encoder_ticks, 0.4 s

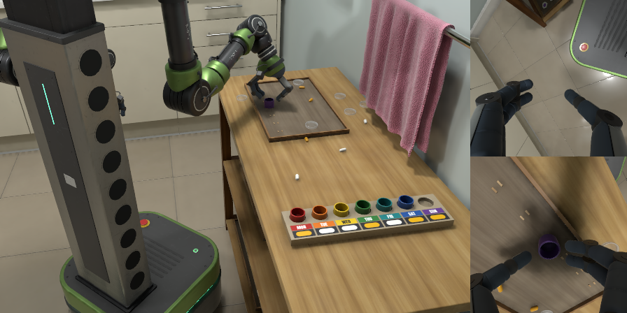R joints -2 -4 114 -39 -101 -107, 436 -269 797, 0 3 -100, -16 99 3, 46, tips 0 -32 130, 12 31 131, -12 31 131. L joints 8 -43 123 0 -99 0, 189 237 687, 34 5 -94, -93 -14 -34, 49, tips 0 34 146, 12 -33 147, -12 -33 147. Torso joints 577. Base. Camera -733 -982 1482, 67 49 -55, 58 -81 -3
2020,2002,3343,1606,893,825,46,0,-32,130,12,31,131,-12,31,131,2142,1554,3446,2048,916,2050,49,0,34,146,12,-33,147,-12,-33,147,577,0,0,2048

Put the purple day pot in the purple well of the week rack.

2021,1996,3314,1610,922,848,46,0,-32,130,12,31,130,-12,32,131,2142,1554,3446,2048,916,2050,49,0,34,146,12,-33,147,-12,-33,147,577,0,0,2048
